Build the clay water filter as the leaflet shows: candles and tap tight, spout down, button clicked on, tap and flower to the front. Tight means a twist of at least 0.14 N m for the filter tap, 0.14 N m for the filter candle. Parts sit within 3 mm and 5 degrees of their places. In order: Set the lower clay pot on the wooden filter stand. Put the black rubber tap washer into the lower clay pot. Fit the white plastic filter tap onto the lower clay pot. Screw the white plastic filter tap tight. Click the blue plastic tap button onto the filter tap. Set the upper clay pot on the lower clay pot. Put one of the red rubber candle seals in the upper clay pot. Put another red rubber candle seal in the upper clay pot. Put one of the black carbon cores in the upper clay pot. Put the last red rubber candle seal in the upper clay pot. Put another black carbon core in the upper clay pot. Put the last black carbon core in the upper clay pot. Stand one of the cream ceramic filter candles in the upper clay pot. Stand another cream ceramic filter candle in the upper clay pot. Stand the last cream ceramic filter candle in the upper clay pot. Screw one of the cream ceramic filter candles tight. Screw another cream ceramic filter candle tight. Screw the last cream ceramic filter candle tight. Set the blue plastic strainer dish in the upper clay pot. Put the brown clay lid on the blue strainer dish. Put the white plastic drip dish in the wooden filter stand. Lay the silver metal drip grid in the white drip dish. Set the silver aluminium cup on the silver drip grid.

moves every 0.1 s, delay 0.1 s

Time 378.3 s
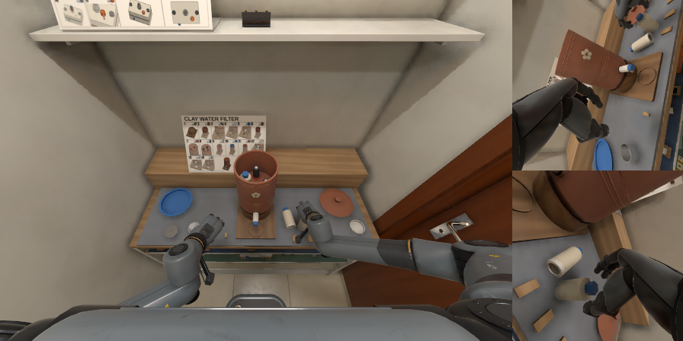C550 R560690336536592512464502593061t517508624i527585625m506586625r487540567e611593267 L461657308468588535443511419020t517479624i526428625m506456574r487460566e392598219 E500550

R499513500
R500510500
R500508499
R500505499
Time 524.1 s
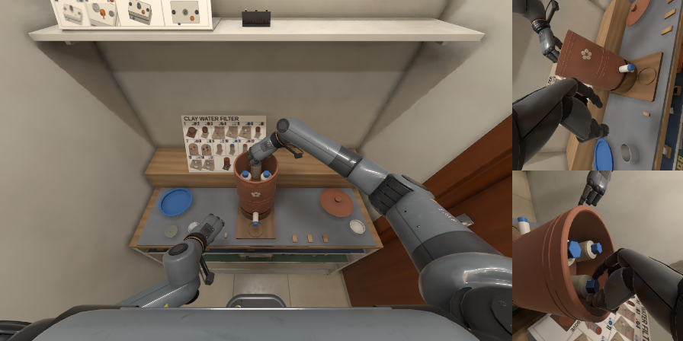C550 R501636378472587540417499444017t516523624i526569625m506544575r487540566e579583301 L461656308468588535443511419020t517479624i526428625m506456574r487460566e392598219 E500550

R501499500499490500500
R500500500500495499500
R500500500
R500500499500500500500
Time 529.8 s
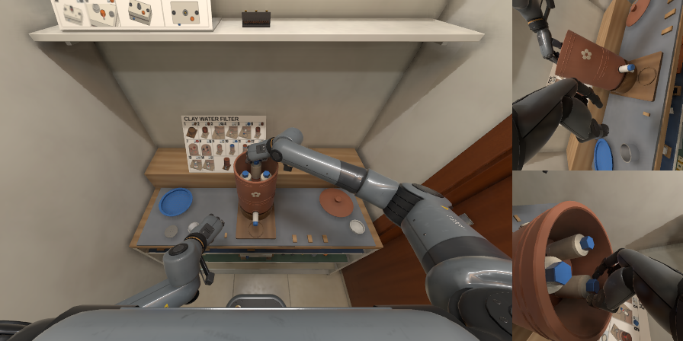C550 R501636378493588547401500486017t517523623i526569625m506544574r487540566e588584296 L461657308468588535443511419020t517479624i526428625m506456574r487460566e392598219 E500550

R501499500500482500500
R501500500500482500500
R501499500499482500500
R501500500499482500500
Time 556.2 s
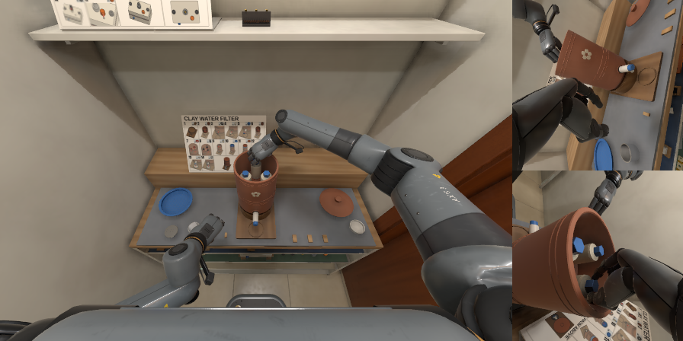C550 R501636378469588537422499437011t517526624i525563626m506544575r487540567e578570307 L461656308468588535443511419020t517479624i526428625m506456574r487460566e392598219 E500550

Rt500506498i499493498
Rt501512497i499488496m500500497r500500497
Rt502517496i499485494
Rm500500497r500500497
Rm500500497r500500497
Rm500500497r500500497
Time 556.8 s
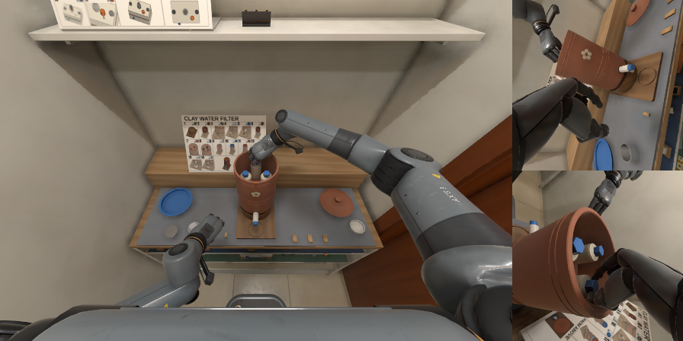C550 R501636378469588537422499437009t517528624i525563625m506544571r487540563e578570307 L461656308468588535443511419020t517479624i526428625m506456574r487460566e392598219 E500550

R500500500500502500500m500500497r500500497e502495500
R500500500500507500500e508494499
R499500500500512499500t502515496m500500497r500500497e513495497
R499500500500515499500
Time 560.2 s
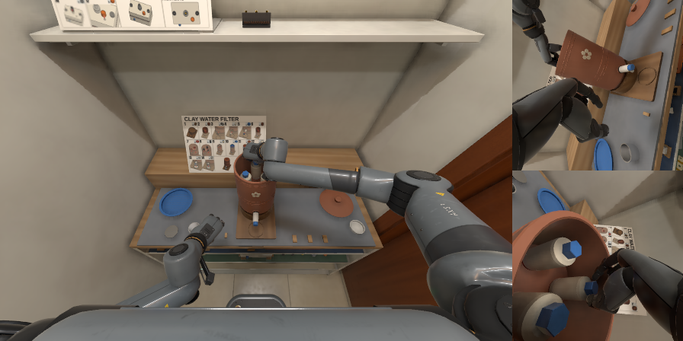C550 R500636378519588544409499542017t517522623i525569625m506543572r487541562e588579300 L461657308468588535443511419020t517479624i526428625m506456574r487460566e392598219 E500550

R501500500500490500500m500501502r500499503
R501500500500485500500
R502501499499482500500
R502500499499482500500
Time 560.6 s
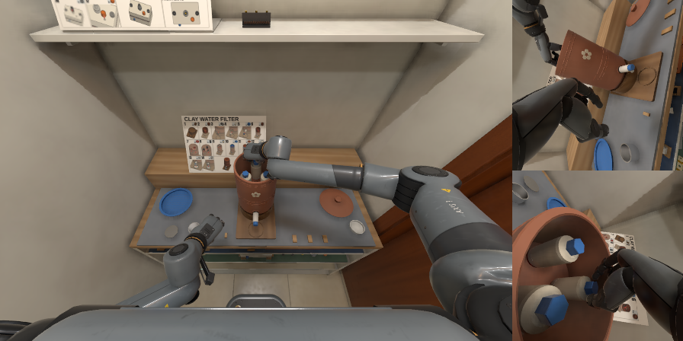C550 R500636378512588547403499525017t517523624i526569625m506544575r487540566e590572301 L461657308468588535443511419020t517479624i526428625m506456574r487460566e392598219 E500550

R501500500500482500500
R501500500500483500500
R501499500499484500500e491462512
R502499501499485500500e491475508
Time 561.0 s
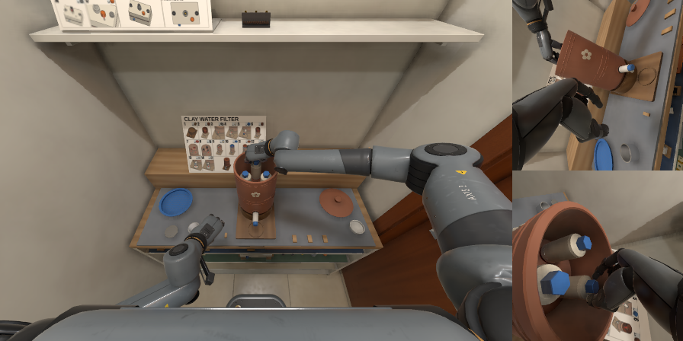C550 R501636378499588548400499499017t517523624i526569625m506544575r487540566e588558306 L461657308468588535443511419020t517479624i526428625m506456574r487460566e391598219 E500550

R501499500500486500500e498501501
R500500498500485500500e501519497
R502502498499483499500
R502499500499481500500
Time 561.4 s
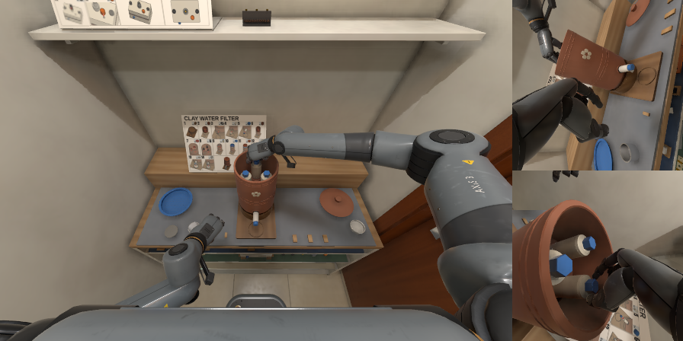C550 R501636378488588547403500476017t517523624i526569625m506544575r487540566e588562305 L461656308468588535443511419020t517479624i526428625m506456574r487460566e392598219 E500550

R501500500499481500500
R500500500500481500500
R500500501500482500500
R500500501500484500500
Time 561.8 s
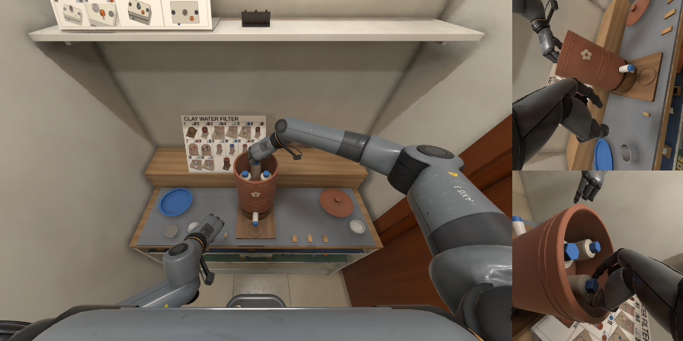C550 R501636378475588541414499449017t517523624i526569625m506544575r487540566e582569306 L461656308468588535443511419020t517479624i526428625m506456574r487460566e392598219 E500550

R501500500500487500500
R501500500500492500500
R501500500500497499500
hold
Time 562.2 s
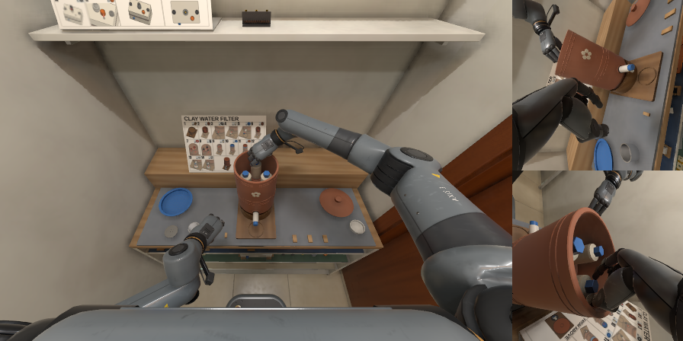C550 R501636378468588536423499436017t517523624i526569625m506544575r487540566e578570307 L461656308468588535443511419020t517479624i526428625m506456574r487460566e392598219 E500550

R500500500500500500500
Rt500506500i500496500
hold
Rt500506500i500496500
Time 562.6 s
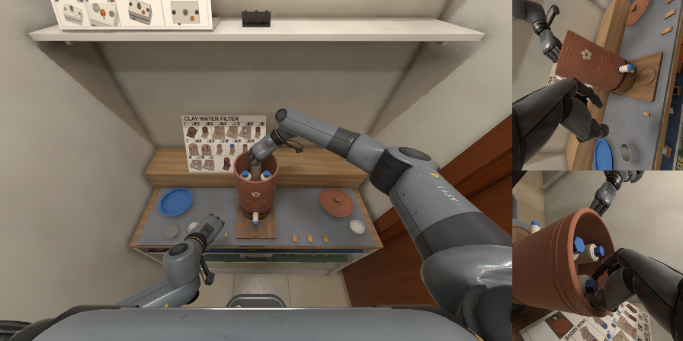C550 R501636379468588536424499436014t517526624i525567625m506544575r487540566e577570307 L461656308468588535443511419020t517479624i526428625m506456574r487460566e392598219 E500550

Rt500501500i500496500
Ri499495500
Rt501506499i500496499
Rt501512497i499492497m500500497r500500498
R500500500t502517495i499488495r500500497
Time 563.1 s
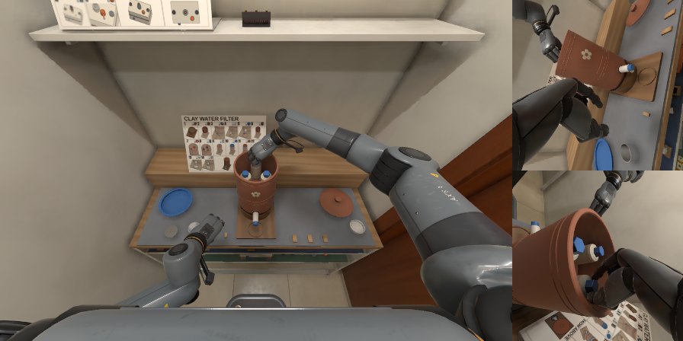C550 R501636379469588536423499436009t517528624i525564625m506544574r487540566e577570307 L461656308468588535443511419020t517479624i526428625m506456574r487460566e392598219 E500550

Rm500500497
Ri499487496m500500497r500500497
R499499499500502500500m500500497r500500497
R499499499500506500500i499486496m500500497
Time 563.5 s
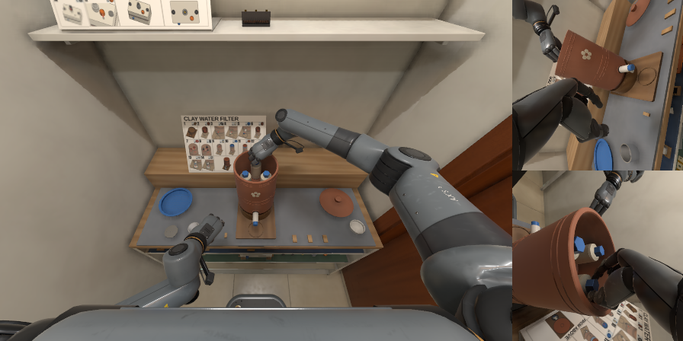C550 R501636379469588536423499437008t516529623i525564624m506544570r487540562e578570307 L461656308468588535443511419020t517479624i526428625m506456574r487460566e392598219 E500550

R499499499500511500500m500500497r500500497e513494497
R499499499501515500500e517491496
R498499499501517500500i499487496m500500497r500501497e517490496
R498499500500519500500
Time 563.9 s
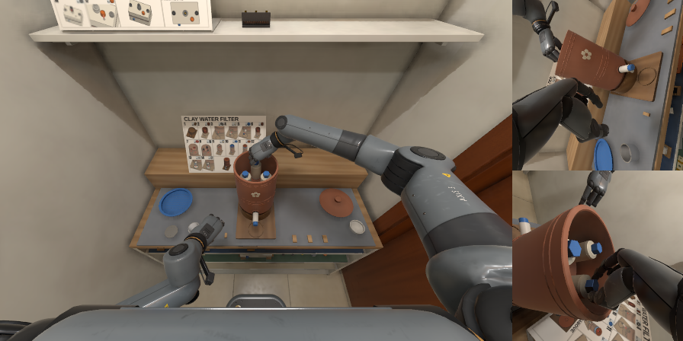C550 R501636378477588542411499454008t516529624i525563625m506544567r487541559e584567306 L461657308468588535443511419020t517479624i526428625m506456574r487460566e392598219 E500550

R498499500500519499500m500500497
R498499500500518499500t503516496m500501498r500501499
R499500500501518500500
R499500501501517500500
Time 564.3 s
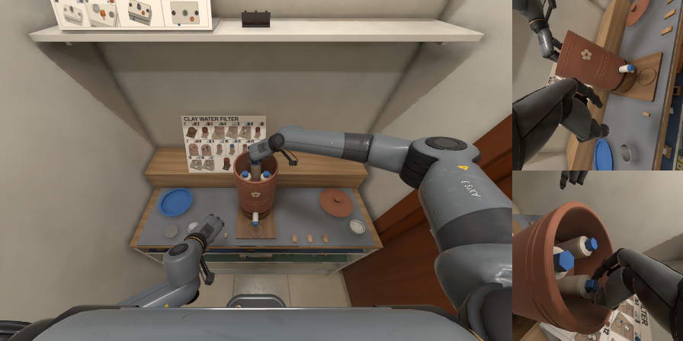C550 R501636378491588547402500481009t516529624i525563625m506545564r487542557e588559306 L461657308468588535443511419020t517479624i526428625m506456574r487460566e392598219 E500550

R499500501500516500500e503496499
R498500500499516500500e508519493
R498500500500517501500e508532490
R498500500501518501500e505536489
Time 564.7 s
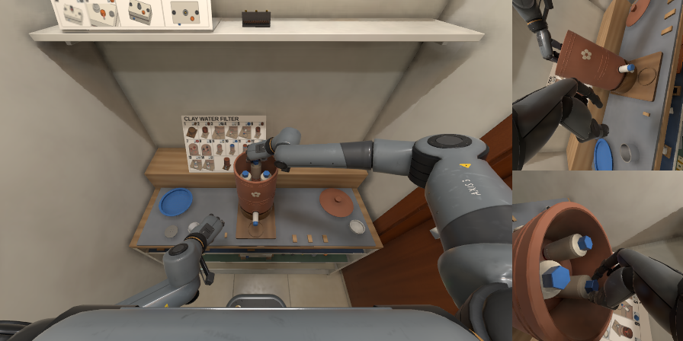C550 R501636378502588547400500506009t516528624i525563625m506545564r487542557e590563304 L461657308468588535443511419020t517479624i526428625m506456574r487460566e391598219 E500550

R498500500501519500500
R498500501500520500500
R498500501500519500500
R498500501501515499500
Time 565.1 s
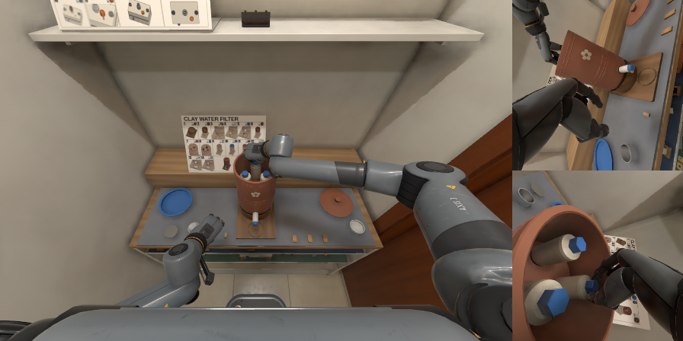C550 R501636378515588545406499533009t515528624i525562624m506545564r487542557e589576300 L461657308468588535443511419020t517479624i526428625m506456574r487460566e391598219 E500550

R498499501501511499500
R499499501500506500500
hold
hold
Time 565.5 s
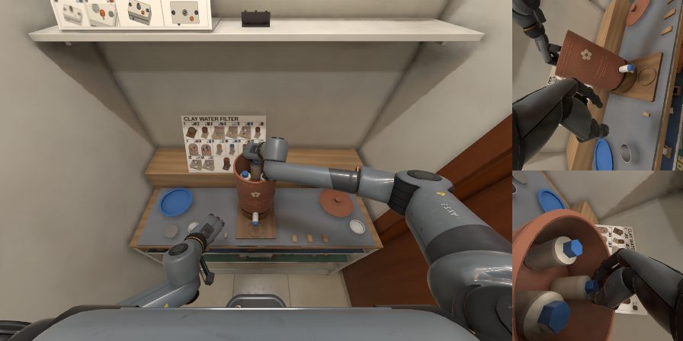C550 R500636378519588544409499542009t514528624i525562624m506545564r487542557e588579300 L461657308468588535443511419020t517479624i526428625m506456574r487460566e391598219 E500550

Rt503509498i500495498
Rt501500500i500499500
Rt500499500i500501500
Rt500499500i500502500
Rt500499500i500503500
R500500500t500498499i500503500
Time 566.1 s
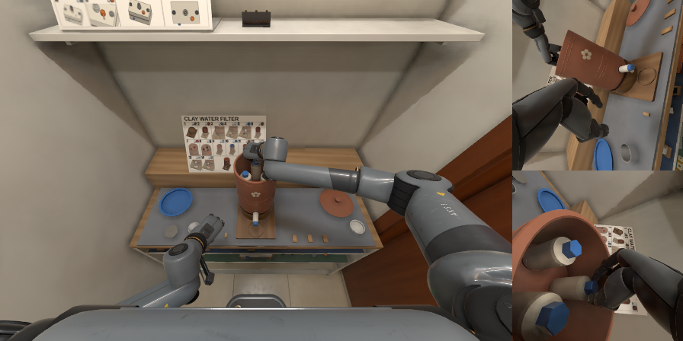C550 R501636378520588544409499542013t514525624i525564624m506545564r487542557e588579300 L461657308468588535443511419020t517479624i526428625m506456574r487460566e392598219 E500550

Rt501496499i500504500m500499504r500499504
Rt502497499i500504500m500500506r500499505
Rt502499500m500500506r500499505
Rt501501500m500500506r500499505
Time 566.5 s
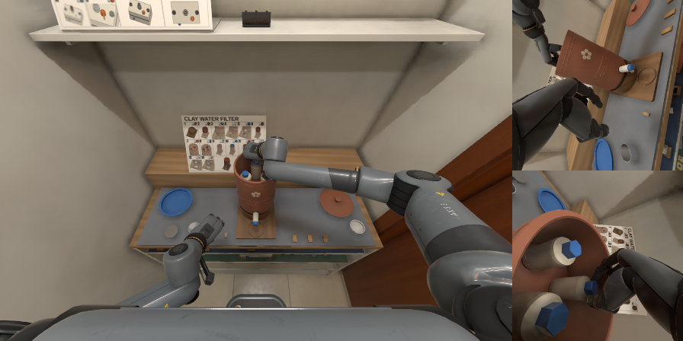C550 R500636378520588543410499543019t516521623i525569624m506545569r487541562e588579300 L461657308468588535443511419020t517479624i526428625m506456574r487460566e392598219 E500550

R500500500500498500500t501502500m500499505r500499505
R501500499500494500500m500499504
R501500499500489500500
R501500500500485500500
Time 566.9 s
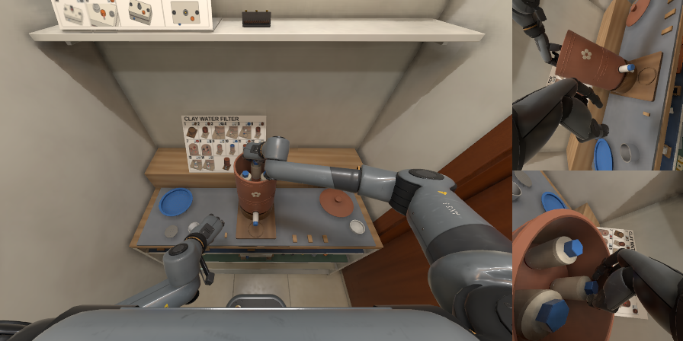C550 R500636378516588545406499534017t517523623i526569625m506544574r487540566e589577300 L461657308468588535443511419020t517479624i526428625m506456574r487460566e392598219 E500550

R501501500500483500500
R502500500500482500500
R501500499499482500500
R501500499499483500500
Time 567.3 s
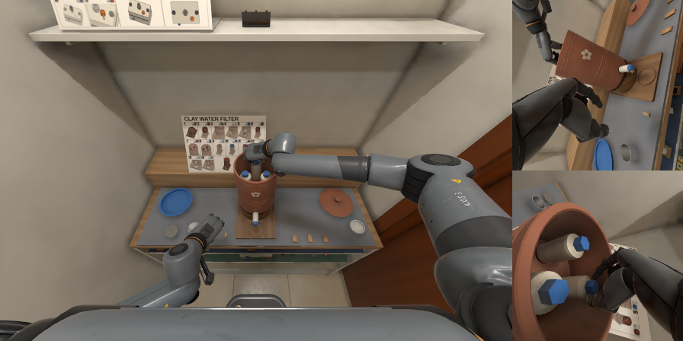C550 R500636378503588548400500507017t517523623i526569625m506544574r487540566e590566303 L461657308468588535443511419020t517479624i526428625m506456574r487460566e392598219 E500550

R502500501500484500500
R503499501500486500500e490472509
R501499500499486500500e495495503
R500500498499484499500
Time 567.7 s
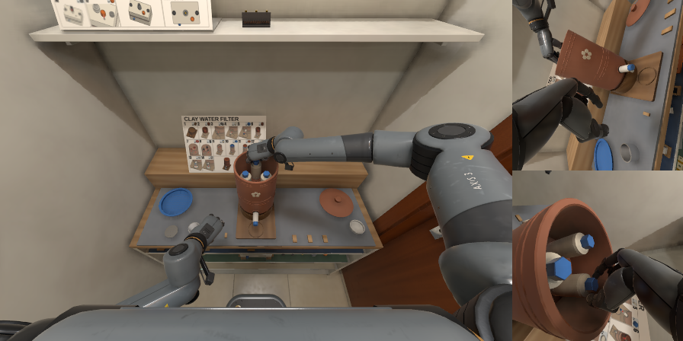C550 R501636379492587548401500485017t517523623i526569625m506544574r487540566e587555307 L461657308468588535443511419020t517479624i526428625m506456574r487460566e392598219 E500550

R500500498499483500500
R501500499499482500500
R501501500500482500500
R501500501500482500500
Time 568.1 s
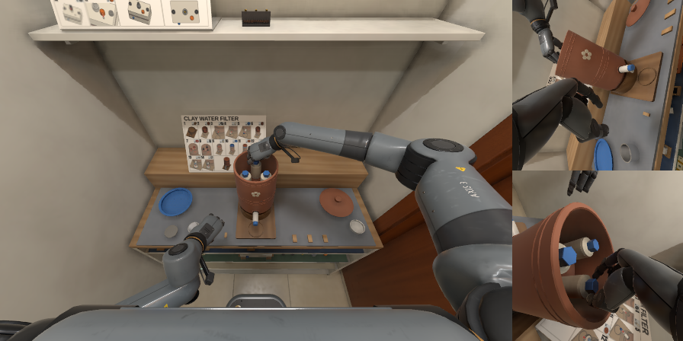C550 R501636379480588544409499459017t517523623i526569625m506544574r487540566e585565306 L461656308468588535443511419020t517479624i526428625m506456574r487460566e391598219 E500550

R501500501500483500500
R500500500500483500500
R500500500500483500500e478502507
R501500501500486500500
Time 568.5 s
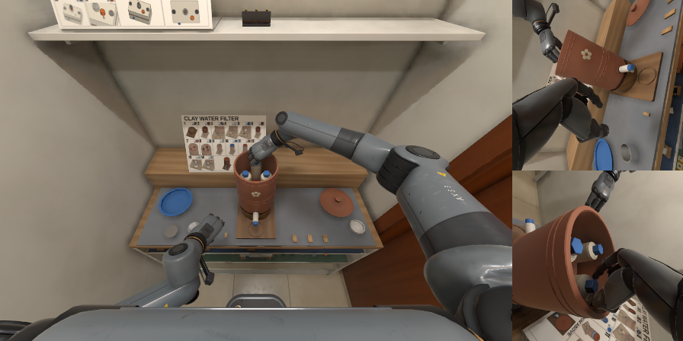C550 R501636379469587537423499436017t517523623i526569625m506544574r487540566e578569308 L461656308468588535443511419020t517479624i526428625m506456574r487460566e392598219 E500550

R501500501500491499500
R500500500500495499500
hold
R501500500
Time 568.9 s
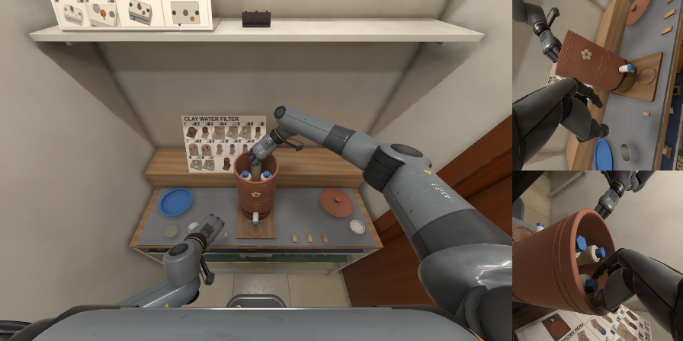C550 R501636379466588534429500429016t517524623i526569625m506544574r487540566e574569309 L461657308468588535443511419020t517479624i526428625m506456574r487460566e392598219 E500550

Rt500502500i500499500
Rt500504500i500497500
Rt500504500
Rt500504500i500497500
Rt500503500i500496500
Rt500499500
Rt500501500i500499500
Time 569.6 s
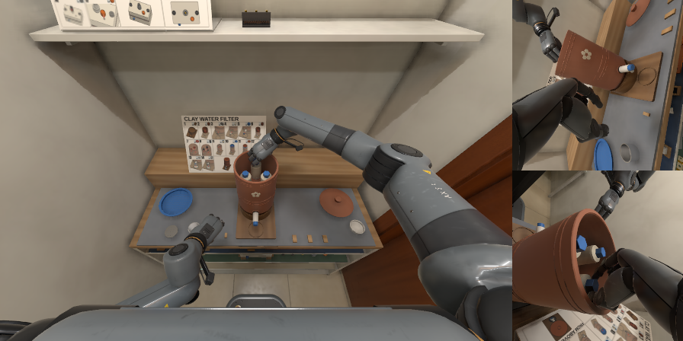C550 R501636379466588534429500430011t517527624i525565625m506544574r487540566e574569309 L461657308468588535443511419020t517479624i526428625m506456574r487460566e392598219 E500550

Rt501507498i500494498m500500499r500500498
R500500500500501500500t501514497i499490497m500500497r500500497
R500500500500505500500t501514496i499488496
R500500499500509500500t501514496i499488496m500500497r500500497
R499500499500513500500i499487496m500500497r500500497
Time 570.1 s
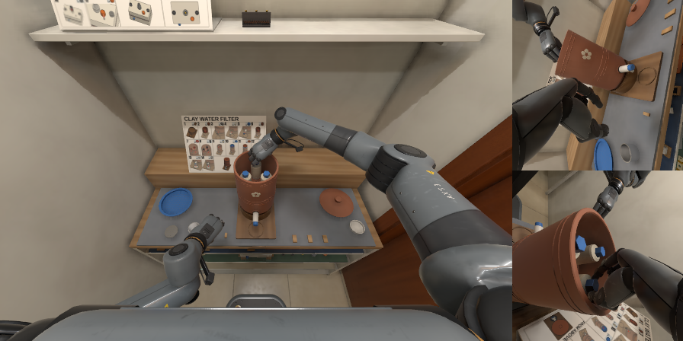C550 R501636379469588536424500435008t516529623i525564624m506544571r487540563e577569308 L461657308468588535443511419020t517479624i526428625m506456574r487460566e392598219 E500550

R499500500500517500500t503514496m500500497
R499500500500518500500m500500497r500500497e519491496
R499500500501518500500e516487497
R498500501501518500500m500500497r500501497e513485498
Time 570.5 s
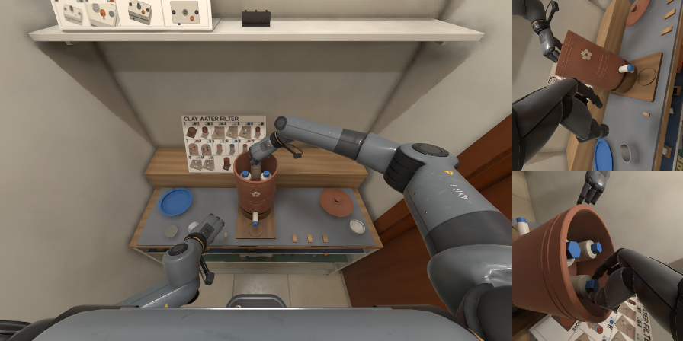C550 R501636379479588543410500457008t514529623i525563624m506544568r487540560e585565306 L461656308468588535443511419020t517479624i526428625m506456574r487460566e392598219 E500550

R498500501500518500500
R499499501500518500500
R499500502501518500500t506514497i499489497m500501498r500501499
R499499502501517500500e495470505
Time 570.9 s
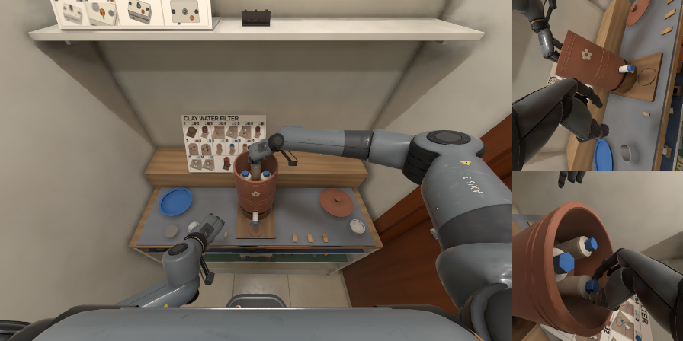C550 R501636378491588547401499483008t514529623i525563624m506544565r487541558e587555307 L461656308468588535443511419020t517479624i526428625m506456574r487460566e391598220 E500550

R499499502500514500500e497485502
R498500501500513500500t507515496m500500499r500501499e504508497 Le500500499
R498500500500515500500
R499500501501518500500
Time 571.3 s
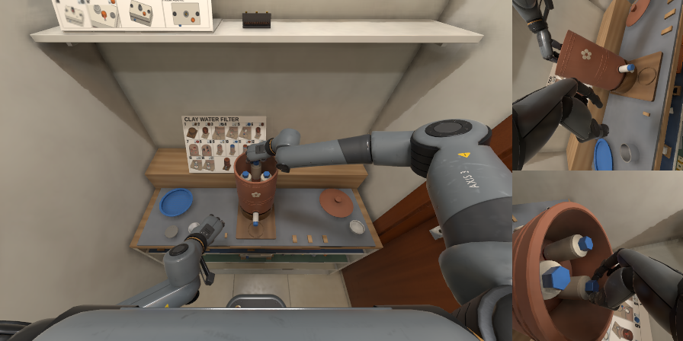C550 R500636378501588547400500503009t512527624i525561624m506545564r486542557e588557306 L461657308468588535443511419020t517479624i526428625m506456574r487460566e392598219 E500550

R500499501501519500500t509516495i499492497
R499500500500519500500
R498500497500519500500
R498499496501518500500
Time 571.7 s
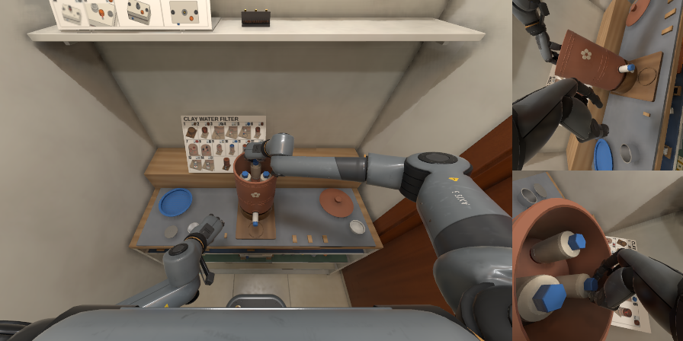C550 R501636379514588545405500531006t515531623i525561624m506545564r486543556e589572301 L461657308468588535443511419020t517479624i526428625m506456574r487460566e392598219 E500550

R497499497501515500500
R497499497500511500500t503512497i499490497
hold
R498499496500502500500
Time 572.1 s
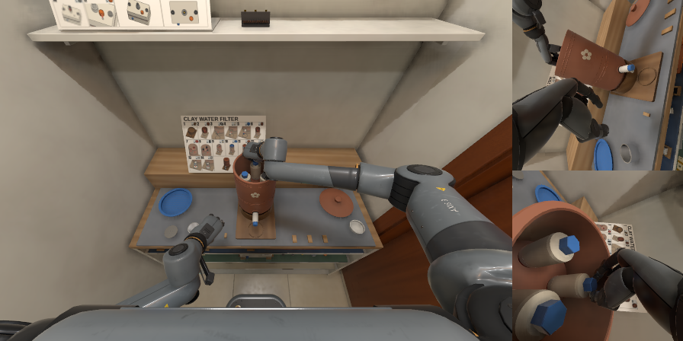C550 R501636379521588543411499545004t514531622i525560623m506545564r486543556e587577300 L461657308468588535443511419020t517479624i526428625m506456574r487460566e391598219 E500550

R498499496
Rt505512497
Rt504509498i500494498
Rt501503500i500498500
Rt500499500i500501500
Rt500499500i500501500
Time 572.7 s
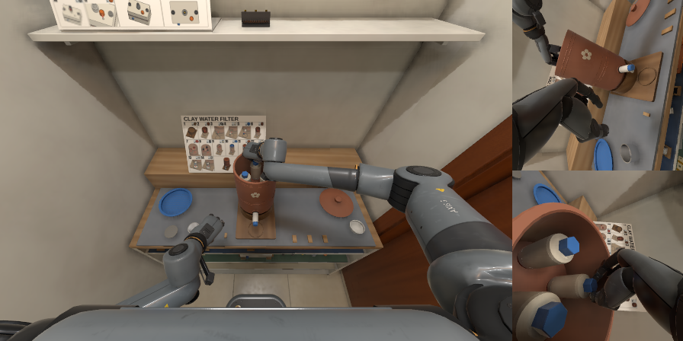C550 R501636379521588543411499546006t513530623i525561624m506545564r486543556e587577300 L461657308468588535443511419020t517479624i526428625m506456574r487460566e392598219 E500550

Rt501499500i500502500
Rt501499500i500503500
Rt502497499i500504500
hold
